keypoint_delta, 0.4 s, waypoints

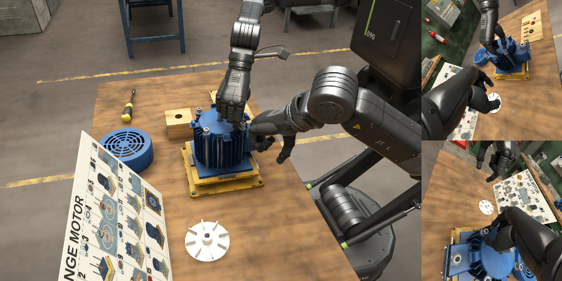R 65 501 678, 0 100 -1, -32 -1 -95, 9, tips 15 30 124, 15 63 125, 6 44 74, -9 41 66, -21 39 60. L 123 459 511, 0 100 0, 72 0 -69, 22, tips 15 -21 124, 15 -72 125, 6 -44 74, -10 -40 66, -21 -39 59. Base. Camera 702, -1 64 77, 100 1 0

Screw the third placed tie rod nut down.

R522501484498499497501499506t502503500i500500501m500500500r500500500l500500500 L502500498497500503503500497t500500500i500499500m500500500r500500500l500500500 B500500500
